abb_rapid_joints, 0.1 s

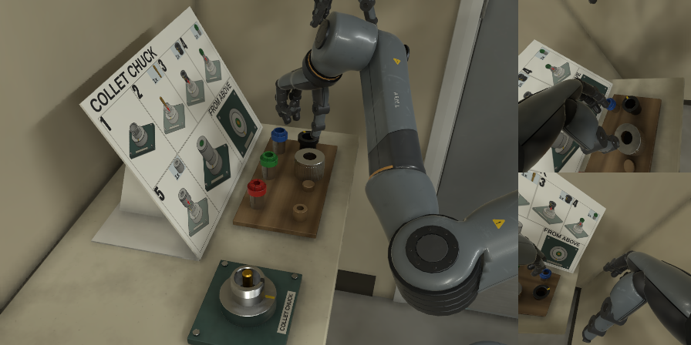R joints 89 50 -57 88 -113 87 -126, 606 -34 250, 0 0 -100, 100 0 0, 96, tips 17 -13 122, 29 106 124, 6 107 125, -18 107 121. L joints 42 50 -33 116 50 -81 34, 596 129 116, 0 0 -100, -92 39 0, 54, tips 16 -12 124, 27 -82 125, 6 -82 124, -13 -40 66. Torso joints 567. Camera 212 841 588, 46 -67 -59, -83 -56 -1
T_ROB_R: MoveAbsJ [89.1,50.4,-56.8,87.7,-112.5,87.2,-126.2], vmax, fine, tool0;
T_ROB_R: g_MoveTo 96.0;
T_ROB_R: Set_thumb [16.8,-12.7,121.9];
T_ROB_R: Set_index [29.1,105.9,123.5];
T_ROB_R: Set_middle [5.6,107.0,124.6];
T_ROB_R: Set_ring [-18.0,106.8,121.1];
T_ROB_L: MoveAbsJ [42.4,50.3,-33.5,116.4,50.3,-80.6,33.7], vmax, fine, tool0;
T_ROB_L: g_MoveTo 54.0;
T_ROB_L: Set_thumb [16.4,-11.7,123.7];
T_ROB_L: Set_index [26.8,-82.0,124.6];
T_ROB_L: Set_middle [5.6,-82.4,124.3];
T_ROB_L: Set_ring [-13.1,-40.0,66.3];
Set_torso [567.5];

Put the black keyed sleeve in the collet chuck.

T_ROB_L: MoveAbsJ [44.9,46.4,-36.8,113.3,48.1,-79.4,33.9], vmax, fine, tool0;
T_ROB_L: g_MoveTo 54.2;
T_ROB_L: Set_thumb [16.5,-11.4,123.7];
T_ROB_L: Set_index [26.5,-82.2,124.6];
T_ROB_L: Set_ring [-13.3,-40.1,66.0];
